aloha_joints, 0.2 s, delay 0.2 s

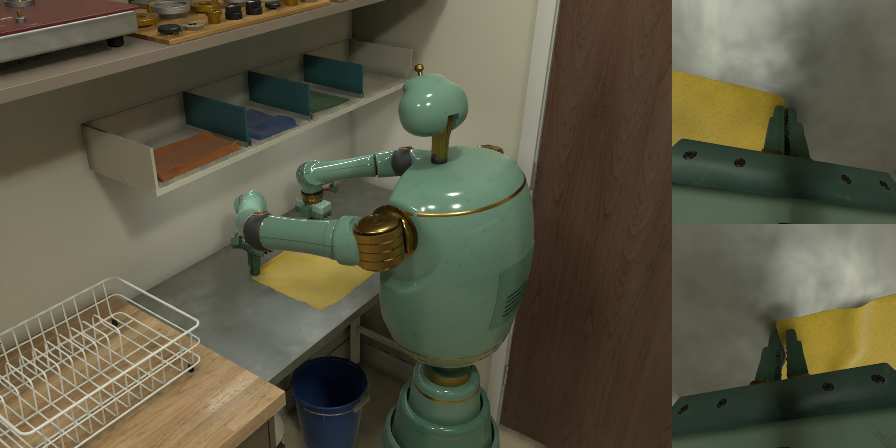R joints 79 21 -82 62 106 -102 -17, 584 -165 877, -1 -3 -100, -100 0 1, 8. L joints 86 11 -98 55 114 -93 -18, 585 105 873, -1 3 -100, 100 -1 -1, 2. Torso joints 335. Base. Camera -619 1250 1919, 54 -69 -48, -79 -62 -1
[1.508, 0.198, -1.708, 0.961, 1.990, -1.620, -0.311, 0.02, 1.384, 0.364, -1.440, 1.086, 1.843, -1.781, -0.295, 0.07, 0.335, 0.000, 0.000, 0.000]

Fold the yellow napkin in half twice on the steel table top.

[1.517, 0.204, -1.711, 0.979, 1.986, -1.621, -0.289, 0.03, 1.383, 0.367, -1.441, 1.094, 1.841, -1.780, -0.292, 0.04, 0.334, 0.000, 0.000, 0.000]
